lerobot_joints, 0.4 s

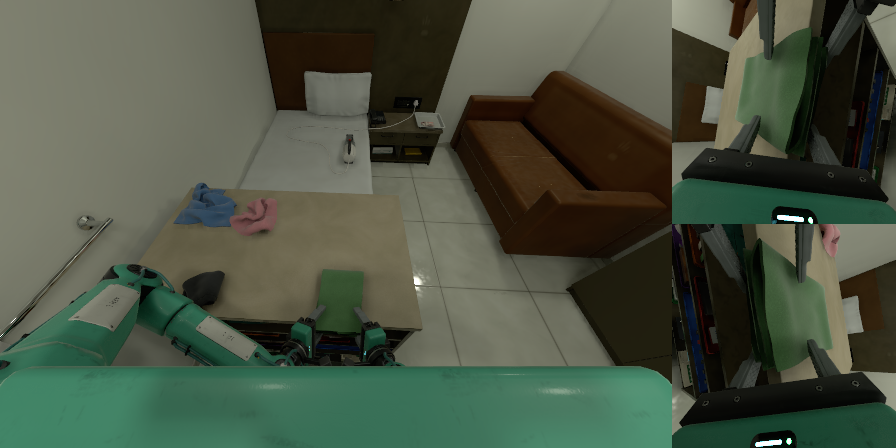R joints 8 40 -82 124 -44 -62 2, 335 -62 805, 79 33 -52, 56 -3 83, 67. L joints 49 32 -126 124 -36 -78 27, 341 44 807, 74 -42 -52, -56 3 -83, 68. Torso joints 719. Base. Head 0 50. Camera 130 0 1506, 64 0 -77, 0 -100 0
{"right_j1.pos": 8.2, "right_j2.pos": 40.3, "right_j3.pos": -82.3, "right_j4.pos": 124.1, "right_j5.pos": -44.3, "right_j6.pos": -62.3, "right_j7.pos": 2.2, "right_grip.pos": 61, "left_j1.pos": 49.3, "left_j2.pos": 32.1, "left_j3.pos": -126.4, "left_j4.pos": 123.8, "left_j5.pos": -35.6, "left_j6.pos": -77.8, "left_j7.pos": 27.2, "left_grip.pos": 61, "t1.pos": 719.2, "forward.pos": 0.0, "left.pos": 0.0, "turn_left.pos": 0.0, "pan.pos": 0.0, "tilt.pos": 50.0}

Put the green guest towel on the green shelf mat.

{"right_j1.pos": 7.3, "right_j2.pos": 40.5, "right_j3.pos": -82.6, "right_j4.pos": 126.3, "right_j5.pos": -45.1, "right_j6.pos": -63.9, "right_j7.pos": 1.1, "right_grip.pos": 50, "left_j1.pos": 48.1, "left_j2.pos": 33.1, "left_j3.pos": -125.4, "left_j4.pos": 126.2, "left_j5.pos": -36.2, "left_j6.pos": -79.0, "left_j7.pos": 24.9, "left_grip.pos": 48, "t1.pos": 718.8, "forward.pos": 0.0, "left.pos": 0.1, "turn_left.pos": 0.0, "pan.pos": 0.0, "tilt.pos": 49.9}
